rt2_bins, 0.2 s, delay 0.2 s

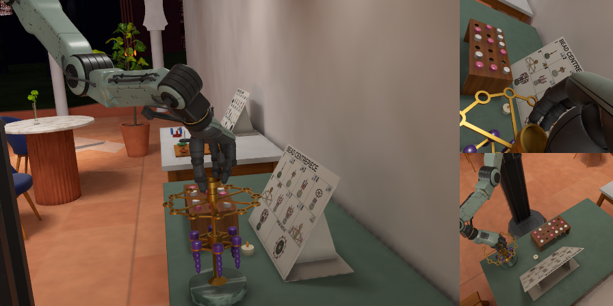R 530 -434 293, 0 0 -100, 64 77 0, 55, tips 19 19 149, 31 93 150, 8 93 150, -13 48 79. Camera 400 -1418 594, 17 96 -23, 98 -19 -5

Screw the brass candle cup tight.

0 128 128 128 128 128 128 162 128 133 128 128 123 128 128 123 128 128 128 128
